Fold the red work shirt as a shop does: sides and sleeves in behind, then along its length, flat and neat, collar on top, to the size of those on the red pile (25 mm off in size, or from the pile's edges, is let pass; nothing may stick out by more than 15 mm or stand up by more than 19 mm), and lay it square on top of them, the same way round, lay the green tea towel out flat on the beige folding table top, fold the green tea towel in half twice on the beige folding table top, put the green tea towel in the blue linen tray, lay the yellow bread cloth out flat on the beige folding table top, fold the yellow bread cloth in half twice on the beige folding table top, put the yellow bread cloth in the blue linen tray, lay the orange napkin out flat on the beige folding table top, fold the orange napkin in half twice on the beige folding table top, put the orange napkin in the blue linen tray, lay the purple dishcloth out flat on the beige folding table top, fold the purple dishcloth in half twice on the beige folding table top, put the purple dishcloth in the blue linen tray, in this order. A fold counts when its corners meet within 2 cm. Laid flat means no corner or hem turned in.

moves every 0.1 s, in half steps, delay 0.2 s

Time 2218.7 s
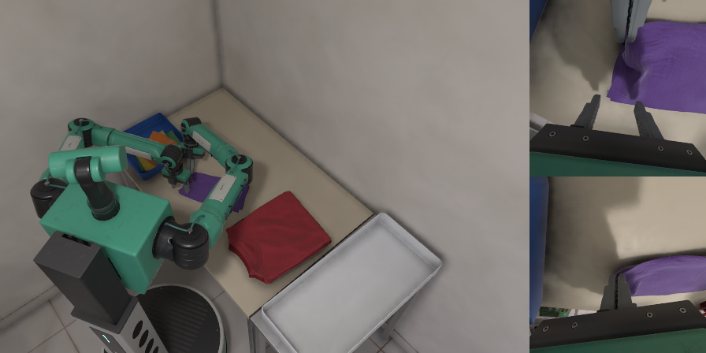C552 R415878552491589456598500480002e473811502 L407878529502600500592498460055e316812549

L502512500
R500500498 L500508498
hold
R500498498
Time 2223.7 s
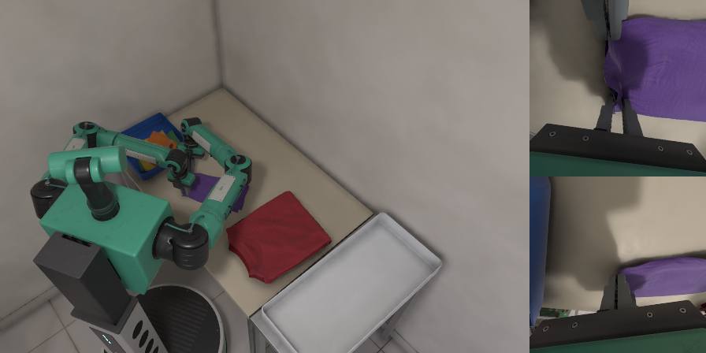C552 R415878553491589456598500480002e473812502 L412883528504600498592496460015e320816549

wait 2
L501510496500500500504
L501506496
L499504496500500502497
L500504498
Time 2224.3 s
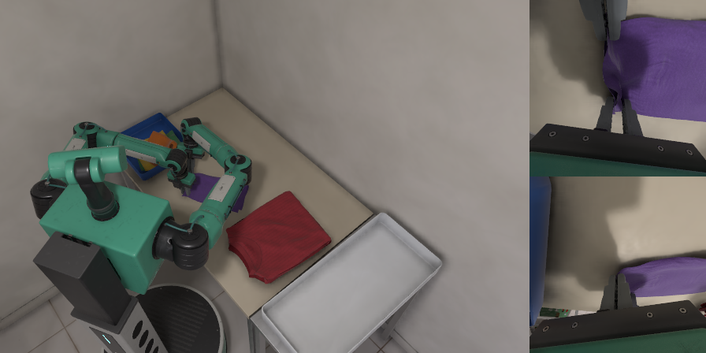C552 R415878553491589456598500480002e473812502 L412883528504600498592495461019e320816548

L500504498500500500497
L500504498500500500492
hold
L500504498500500502508
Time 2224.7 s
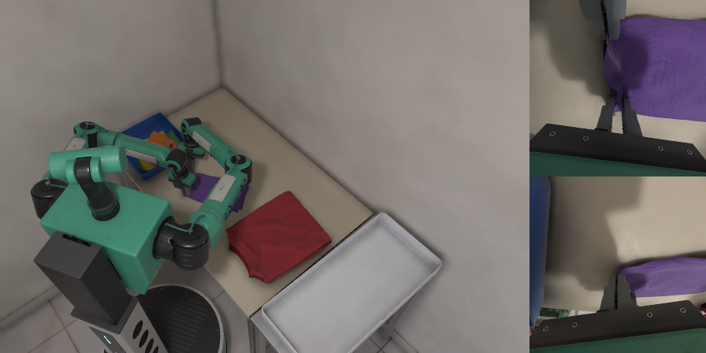C552 R415878553491589456598500480002e473812502 L412883528504600498592496460008e320816549

hold
hold
hold
hold
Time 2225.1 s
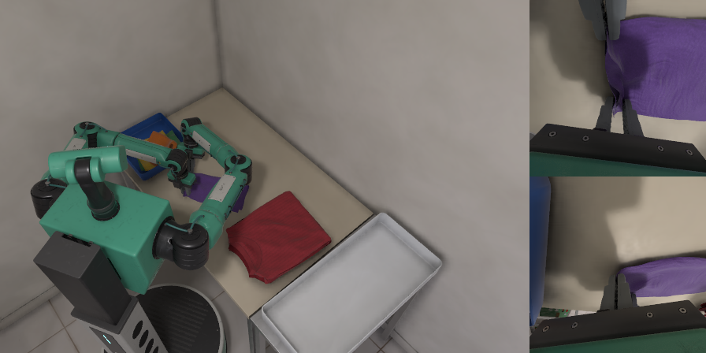C552 R415878553491589456598500480002e473812502 L412883528503600498592496461016e320816549

L500502498500500498497
L498502498499500496493
L496502499499500494500
L494502499499500494497
L494502501
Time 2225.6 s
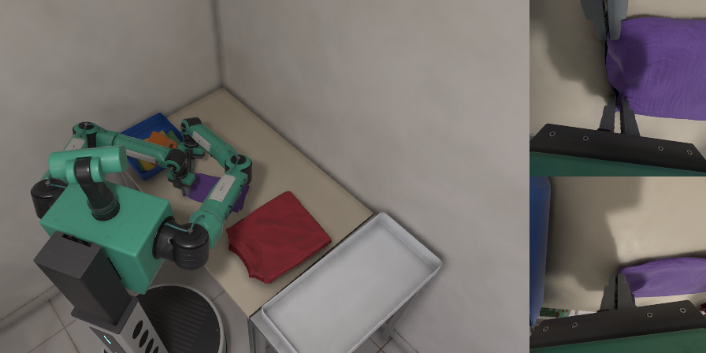C552 R415878553491589456598500480002e473812502 L412883528506600497592493460009e318816548

L496502501500500498500
hold
hold
L498502498
